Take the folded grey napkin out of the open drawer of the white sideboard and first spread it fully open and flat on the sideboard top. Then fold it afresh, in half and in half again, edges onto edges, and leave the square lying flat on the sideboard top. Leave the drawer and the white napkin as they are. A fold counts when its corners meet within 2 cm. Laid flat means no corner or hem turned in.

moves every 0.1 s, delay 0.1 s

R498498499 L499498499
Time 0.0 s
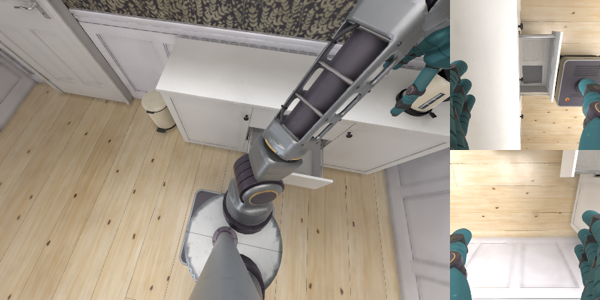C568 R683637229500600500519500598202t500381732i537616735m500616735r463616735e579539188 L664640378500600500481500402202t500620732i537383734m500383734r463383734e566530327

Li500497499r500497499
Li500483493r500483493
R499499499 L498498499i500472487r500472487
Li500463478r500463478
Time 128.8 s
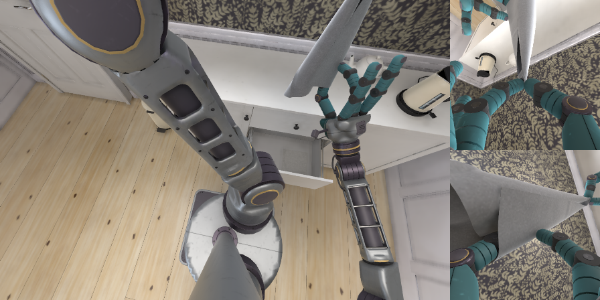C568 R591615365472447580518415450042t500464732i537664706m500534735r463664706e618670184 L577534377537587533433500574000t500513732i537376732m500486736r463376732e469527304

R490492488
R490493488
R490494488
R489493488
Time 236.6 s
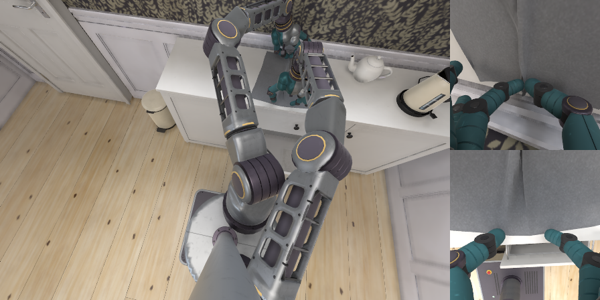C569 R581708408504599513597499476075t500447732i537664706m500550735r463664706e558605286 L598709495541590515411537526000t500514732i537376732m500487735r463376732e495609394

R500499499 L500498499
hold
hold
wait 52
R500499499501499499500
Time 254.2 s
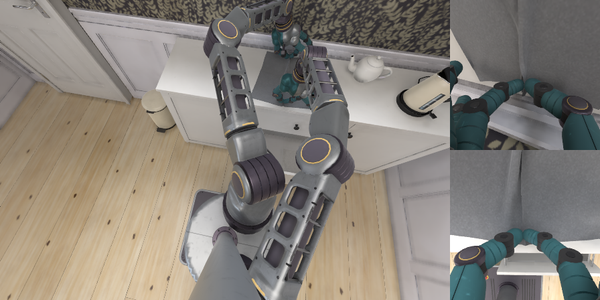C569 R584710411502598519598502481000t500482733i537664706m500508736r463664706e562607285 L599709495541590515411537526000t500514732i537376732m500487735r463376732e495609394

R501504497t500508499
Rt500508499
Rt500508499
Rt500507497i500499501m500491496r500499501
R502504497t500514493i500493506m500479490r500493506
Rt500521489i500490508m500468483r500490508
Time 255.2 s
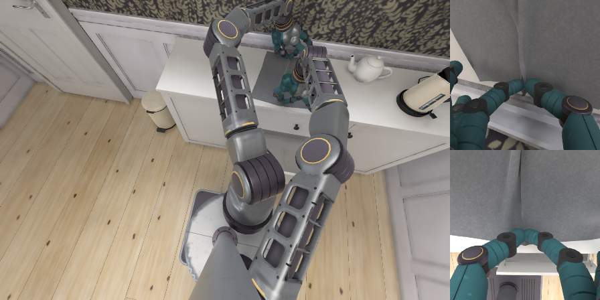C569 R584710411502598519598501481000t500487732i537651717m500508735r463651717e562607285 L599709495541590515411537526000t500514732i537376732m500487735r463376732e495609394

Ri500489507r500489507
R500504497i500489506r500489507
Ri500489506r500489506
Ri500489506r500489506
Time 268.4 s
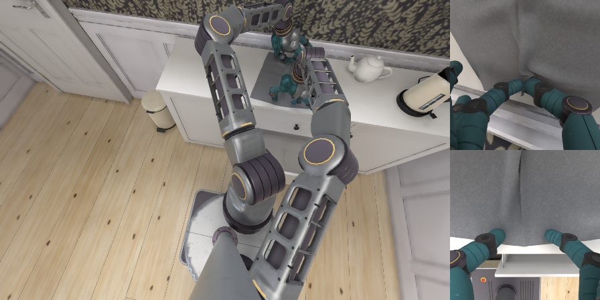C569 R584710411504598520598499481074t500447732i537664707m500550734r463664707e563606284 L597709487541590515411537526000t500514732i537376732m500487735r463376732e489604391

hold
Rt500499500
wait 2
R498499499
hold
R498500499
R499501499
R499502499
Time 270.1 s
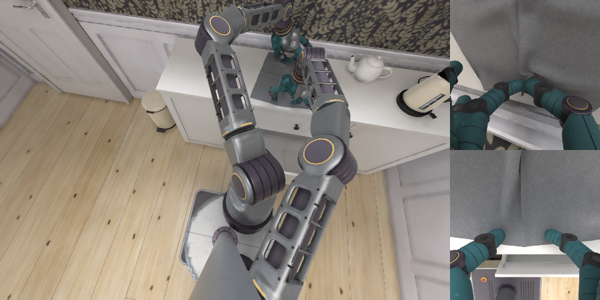C569 R584710412504598520598500481074t500447731i537664707m500550734r463664707e563606285 L597709487541590516411537526000t500514732i537376732m500487735r463376732e489604391

hold
R498503498t500498501
R498503496499500500500
R498503493m500502501
R497503491498500500500
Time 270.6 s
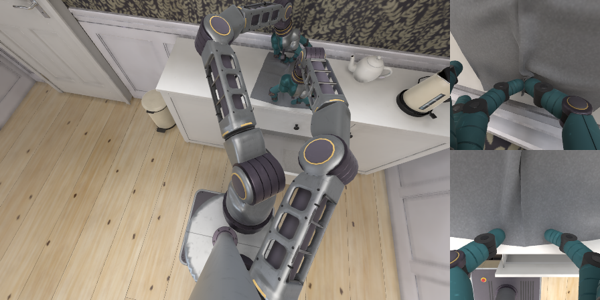C569 R584710411504598520598500481075t500447732i537664707m500550734r463664707e563606285 L597709487541590515411537526000t500514732i537376732m500487735r463376732e489604391

R497504490497500500500
R497504490496500501500
R497504490496500501500
R497505489496500501500
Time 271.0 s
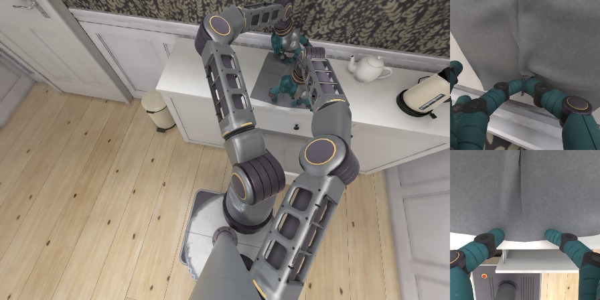C569 R584710408503599517598500481076t500446732i537664707m500550735r463664707e563606284 L597709487541590516411537526000t500514732i537376732m500487735r463376732e489604391

R497505489496500501500t500501500
R497504489496500501500
R497504491496499501500
R497504492
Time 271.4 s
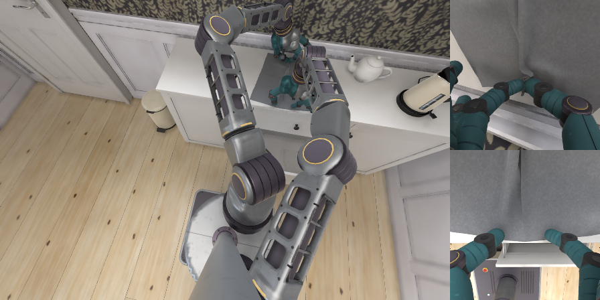C569 R583710405503599512598500481076t500446732i537664707m500550735r463664707e562606285 L597709487541590515411537526000t500514732i537376732m500487735r463376732e489604391

R497505494498500501500
R498504495
Rt500501500
hold
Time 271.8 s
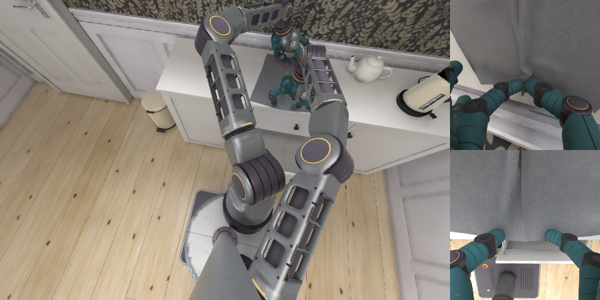C569 R583710404502599510598500482076t500446732i537664707m500550734r463664707e561607286 L597709487541590515411537526000t500514732i537376732m500487735r463376732e489604391

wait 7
Rt500501500
Rm500501501
hold
hold
hold
R499503498499500499500
hold
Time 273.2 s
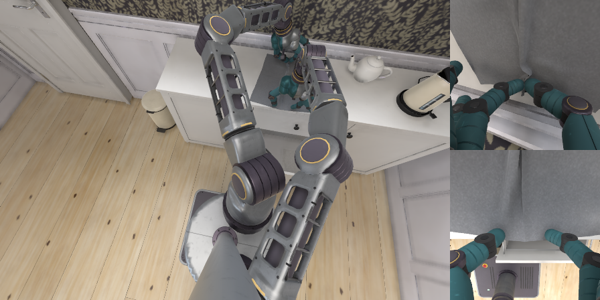C569 R583710404502600510598500482075t500447732i537664707m500550735r463664707e561608286 L597709487541590515411537526000t500514732i537376732m500487735r463376732e489604391

hold
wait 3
Rt500502500m500498500
Rt500507500m500493500
Rt500512500m500487500
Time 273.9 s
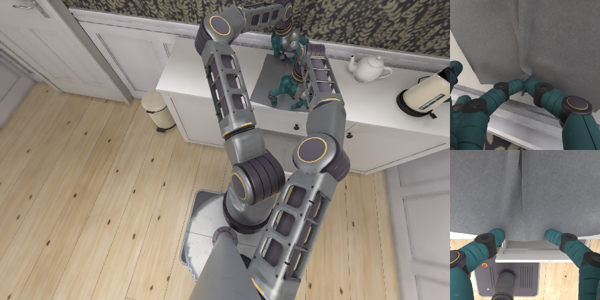C569 R583710404502600509598499482075t500447732i537664707m500551735r463664707e560608287 L597709487541590515411537526000t500514732i537376732m500487735r463376732e489604391

R499503498t500512500
Rt500512500m500488500
Rt500506499i500499501m500491498r500499501
Rt500514497i500495505m500479494r500495504
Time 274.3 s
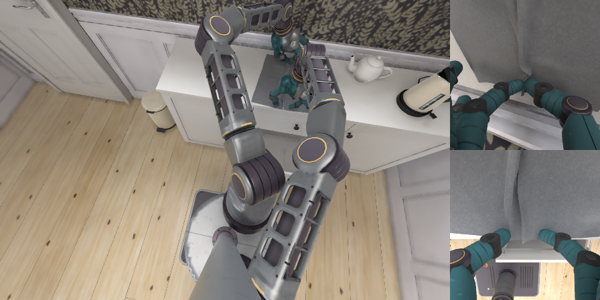C569 R583710404502600509598500482050t500459732i537664707m500537735r463664707e560609287 L597709487541590515411537526000t500514732i537376732m500487735r463376732e489604391

Rt500521494i500489509m500469489r500489509
Rt500518495i500488510m500476492r500490508
Rt500495503i500505495m500514505r500506495
R499497498500500500500t500486506m500524509
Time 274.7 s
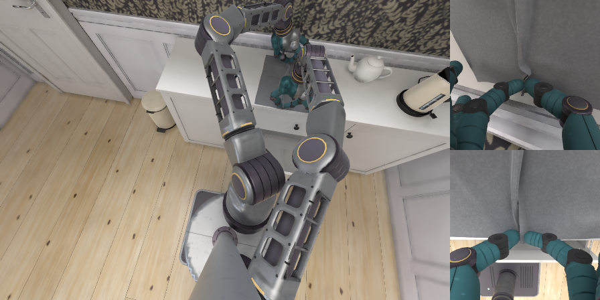C569 R583711404502600509598500482004t500477727i537654716m500509726r463654715e560609286 L597709487541590515411537526000t500514732i537376732m500487735r463376732e489604391

Rt500482506m500523507
Rt500486504m500508502
Rt500489503
hold
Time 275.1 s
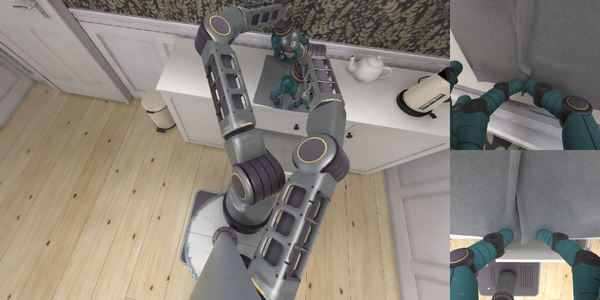C569 R583710404502600509598500482043t500462732i537663707m500534734r463664707e560609287 L597709487541590516411537526000t500514732i537376732m500487735r463376732e489604391

hold
Rt500495501
Rt500496501
Rt500497501
Rt500498500
Rt500499500
hold
Rt500500501
hold
Rt500501500
hold
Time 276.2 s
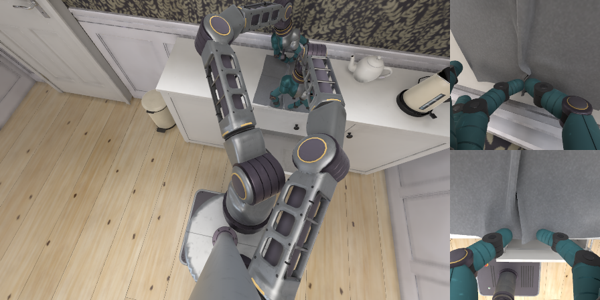C569 R583710404501600509598501482044t500462733i537664707m500534735r463664707e560609287 L597709487541590515411537526000t500514732i537376732m500487735r463376732e489604391

Rt500501500
Rt500501500
hold
Rt500501500
hold
Rt500502500
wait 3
Rt500502499
hold
hold
Rt500501500
hold
hold
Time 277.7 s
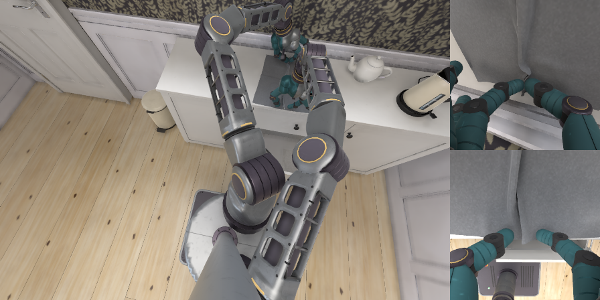C569 R583710404501600509598500482041t500464731i537664707m500534734r463664707e560609287 L597709487541590515411537526000t500514732i537376732m500487735r463376732e489604391

hold
hold
hold
Rt500500501
hold
hold
hold
Rt500499500
hold
hold
hold
Rt500499501
hold
hold
Rt500498500
hold
hold
Rt500498501
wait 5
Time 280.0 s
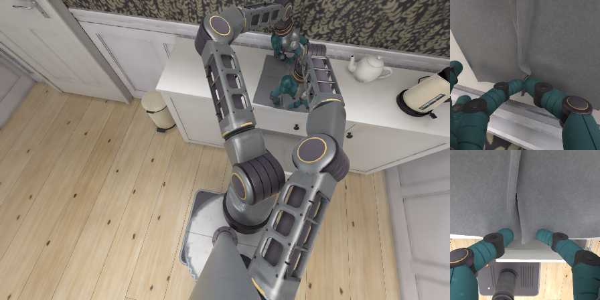C569 R583710404501600509598500482042t500464732i537664707m500534734r463664707e560609287 L597709487541590515411537526000t500514732i537376732m500487735r463376732e489604391

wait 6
R498502498500500500500
R498502498501500501500
hold
R498503498
hold
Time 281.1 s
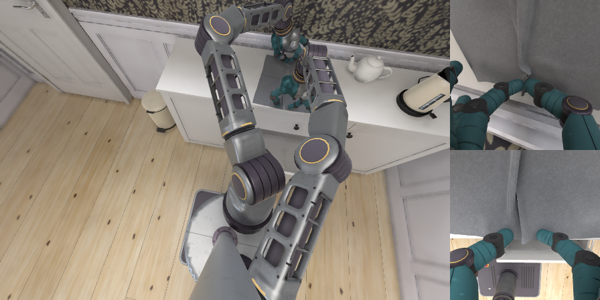C569 R583710404501600510598501482042t500463732i537664707m500534734r463664707e561609286 L597709487541590516411537526000t500514732i537376732m500487735r463376732e489604391

hold
hold
hold
hold
Rm500500501
hold
hold
Rt500499500
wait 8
Rm500501501
Rt500500501
hold
hold
hold
Rt500499500
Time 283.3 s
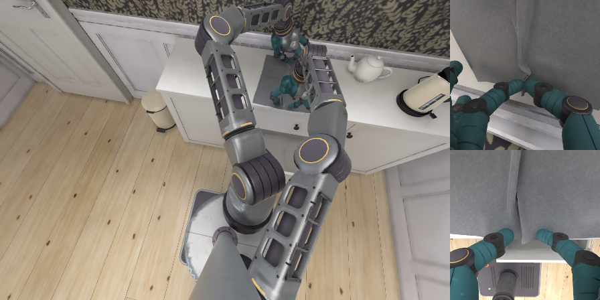C569 R583710404501600509598501482042t500464732i537664707m500534735r463664707e561609286 L597709487541590516411537526000t500514732i537376732m500487735r463376732e489604391

hold
hold
hold
hold
hold
hold
hold
hold
hold
hold
Rt500499500
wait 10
Rt500503500m500497500
Rt500505500m500495500
R499502498
R498502498500500501500t500505500m500495500
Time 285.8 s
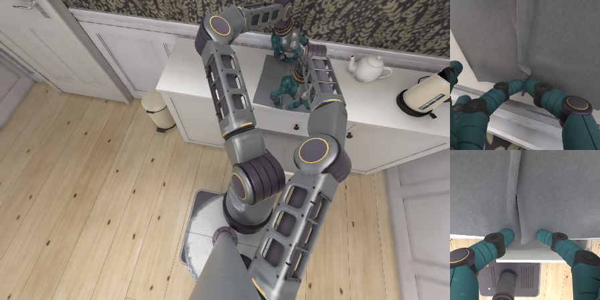C569 R583710404501600509598501482038t500466732i537664707m500532734r463664707e561608286 L597709487541590516411537526000t500514732i537376732m500487735r463376732e489604391

Rt500505500m500495500
R498502498t500505500
Rt500505500m500496500
R498503498t500505500m500496500
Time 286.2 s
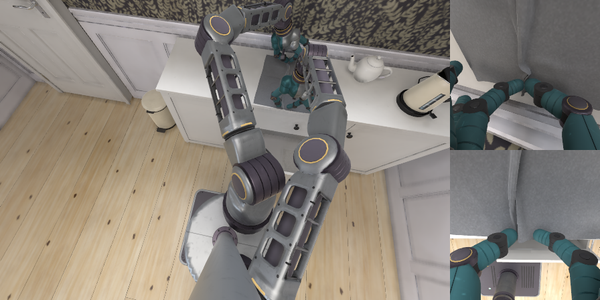C569 R583710404500600509598501481028t500471732i537664707m500528734r463664707e561609286 L597709487541590515411537526000t500514732i537376732m500487735r463376732e489604391

Rt500504500m500496500
R499502498t500504500m500496500
Rt500504500m500496500
R499503498t500504500m500496500
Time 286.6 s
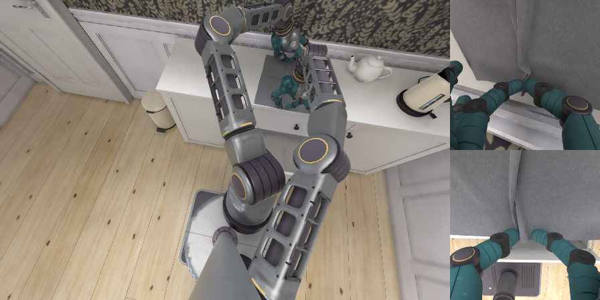C569 R583710404500600509598502482020t500475732i537664707m500524734r463664707e561609286 L597709487541590515411537526000t500514732i537376732m500487735r463376732e489604391

Rt500504500m500496500
Rt500504500m500496500
Rt500504500m500496500
Rt500504501m500496501
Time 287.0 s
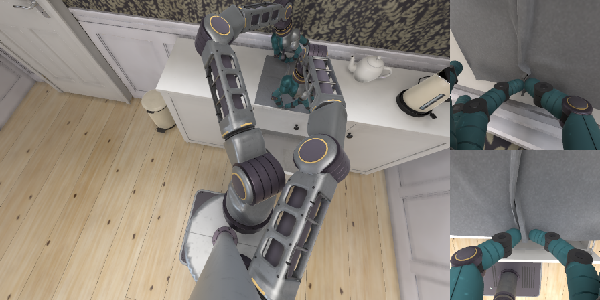C569 R582710404500600509598502482012t500479731i537664707m500519734r463664707e561609286 L597709487541590515411537526000t500514732i537376732m500487735r463376732e489604391

Rt500504501m500496501
Rt500504500m500496500
R500503498t500505500m500495500
Rt500505500m500495500
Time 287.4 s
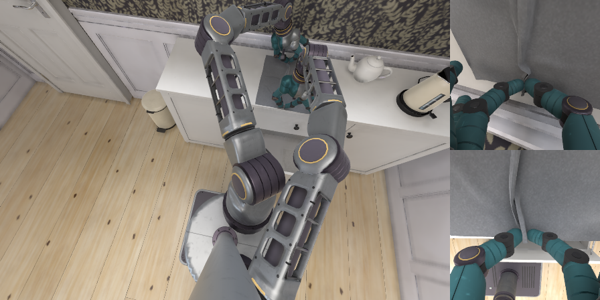C569 R582710404500600509598502482004t500483732i537664707m500515735r463664707e561609286 L597709487541590515411537526000t500514732i537376732m500487735r463376732e489604391

R501502497t500505500m500495500
Rt500505500m500494500
Rt500502499m500498499
Rt500510496i500496504m500485494r500498502
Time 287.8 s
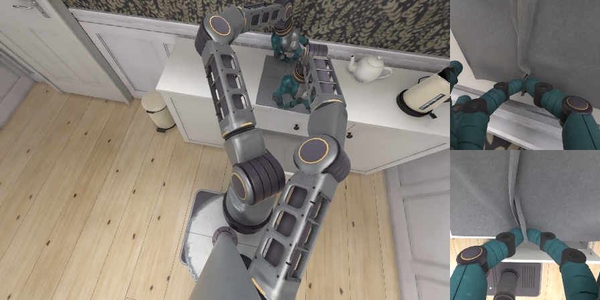C569 R583710404500600509598502482000t500485733i537664707m500512736r463664707e561609286 L597709487541590515411537526000t500514732i537376732m500487735r463376732e489604391

Rt500519491i500492507m500474487r500493506
Rt500524489i500490508m500466482r500488510
Ri500490508r500489509
Ri500490508r500490508
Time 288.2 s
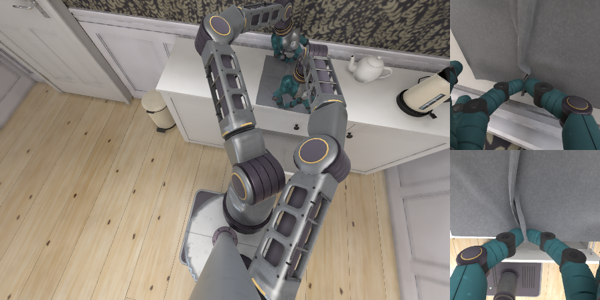C569 R582710404500600509598502482000t500485732i537655714m500512735r463655714e561609286 L597709487541590515411537526000t500514732i537376732m500487735r463376732e489604391

Ri500490507r500490507
Ri500489507r500491507
Ri500489507
Ri500489506r500494504
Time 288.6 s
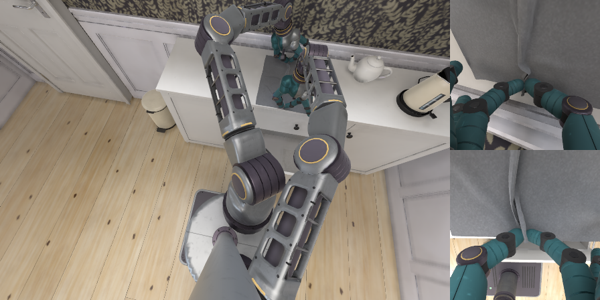C569 R582710404499600509598502482000t500485732i537642723m500512735r463644723e561609286 L597709487541590515411537526000t500514732i537376732m500487735r463376732e489604391

Ri500489506r500497502
Ri500491505
Ri500492504r500499500
hold
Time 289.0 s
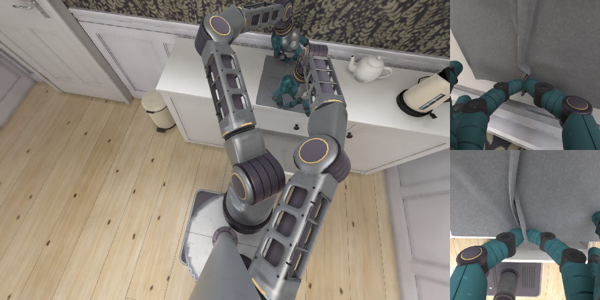C569 R582710404499600509598502482000t500485732i537630730m500512735r463640725e561609286 L597709487541590515411537526000t500514732i537376732m500487735r463376732e489604391

Rr500498501
Ri500497501r500495503
Rr500494503
Rr500496502
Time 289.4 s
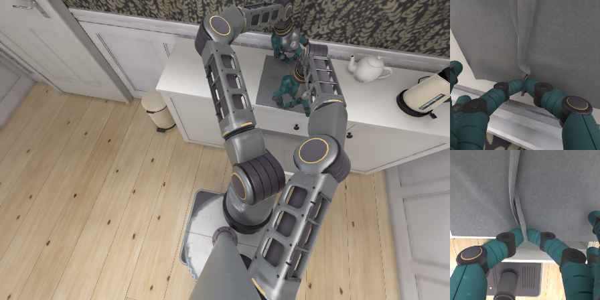C569 R582710404499600509598502481000t500485732i537625732m500512735r463636727e561609286 L597709487541590515411537526000t500514732i537376732m500487735r463376732e489604391

Rr500497501
Rr500496502
hold
Rr500496502
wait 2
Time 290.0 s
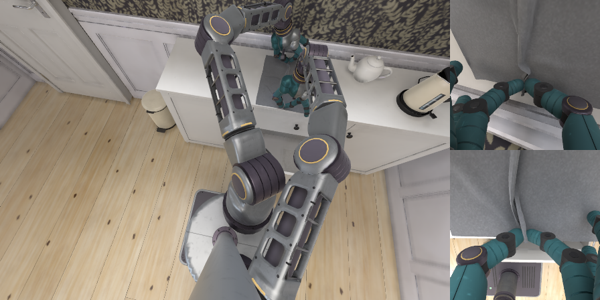C569 R582710404499600509598502481000t500485732i537624732m500512735r463628731e561609286 L597709487541590515411537526000t500514732i537376732m500487735r463376732e489604391

Rr500498500
hold
Rr500497501
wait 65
R500503498
hold
hold
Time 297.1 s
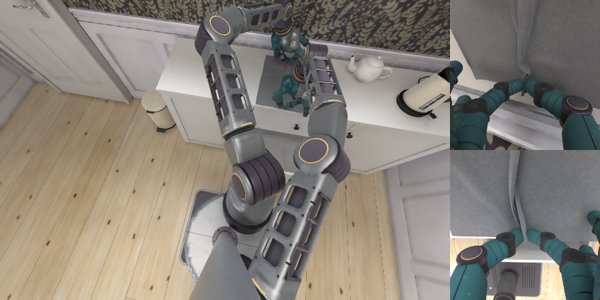C569 R582710404499600509598502482000t500485732i537624732m500512735r463624732e561609286 L597709487541590515411537526000t500514732i537376732m500487735r463376732e489604391

Rm500466483
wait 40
R500502497 L499497499
R500496497501500499500 L500492499
R501487496502500498500 L501484498
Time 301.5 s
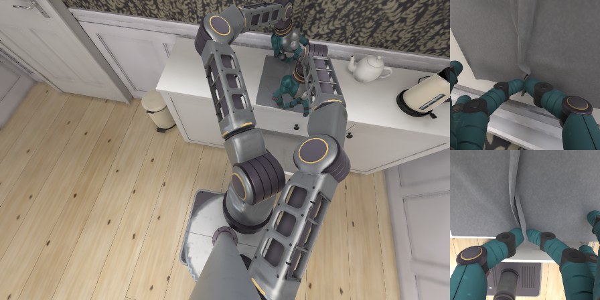C569 R582710404500600509598502482000t500485732i537624732m500512735r463624732e561609286 L597709487541590515411537526000t500514732i537376732m500487735r463376732e489604391

R502474495503500498500 L503474496
R503464494504500498500 L504468495
R505462492504500498500 L507467493500498502500
R508464491503500498500 L510467492499497503500
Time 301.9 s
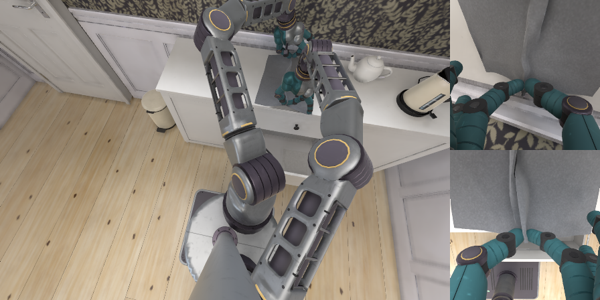C569 R584700402503599514598499482000t500485732i537624732m500512735r463624732e565599281 L599698485541590516411536526000t500514732i537376732m500487735r463376732e489598390

R510466490502500498500 L514468491499496503500
R512467490502500499500 L513468491499496503500
R512467490502500499500e502485491 L514469490499496504500
R514467489502500499500 L516468490500497504500
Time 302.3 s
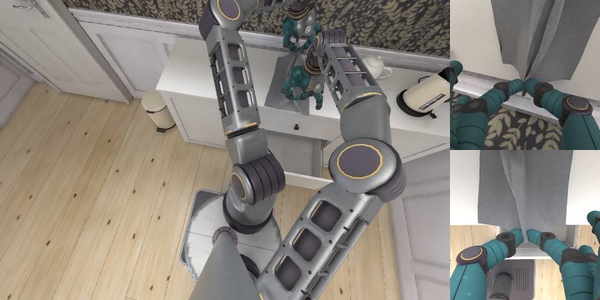C569 R589686399507598519598497481000t500485732i537624732m500512735r463624732e570587273 L604686482536592517407532520000t500514732i537376732m500487735r463376732e495587387

R514468489502500498500 L517469489500498504500
R516470488501500498500 L518470489500499504500
R518471488501500498500 L520472488501500505500
R519473488502500499500 L521473488501500505500
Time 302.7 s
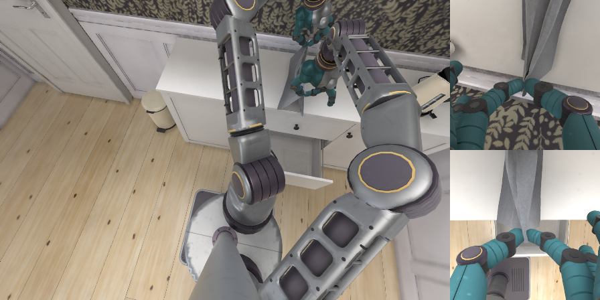C569 R596673395510597522598494481000t500485732i537624732m500512735r463624732e572577265 L612673478530594518405527517000t500514732i537376732m500487735r463376732e504578385

R516478489501500499500 L518476489501500504500
R513482491501500499500 L513481492501500503500
R506487494 L508487495501500502500
R504491496500500499500 L505491496
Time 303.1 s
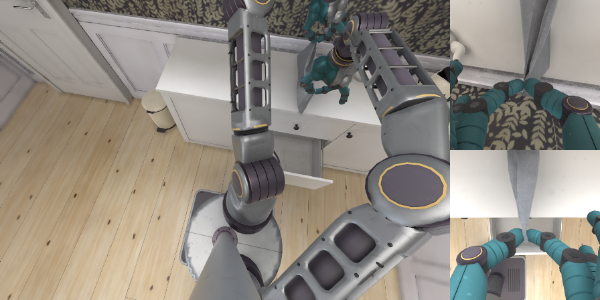C569 R603665391511596524598494481000t500485732i537624732m500512735r463624732e575572259 L619665475524595520404520517000t500514732i537376732m500487735r463376732e513573384

R501495498 L502494497
R499497498 L499497498500501500500
hold
L499498499
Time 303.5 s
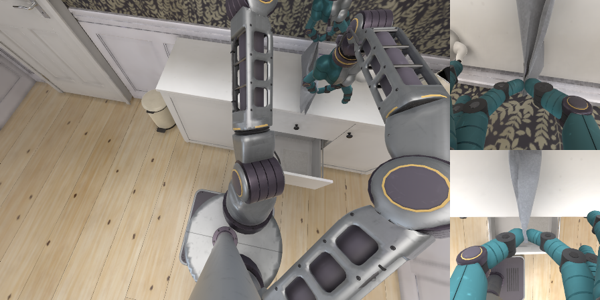C569 R604663390511596524598493481000t500485732i537624732m500512735r463624732e575572258 L620664474523595520404520518000t500514732i537376732m500487735r463376732e515572383

hold
hold
hold
L497498499
hold
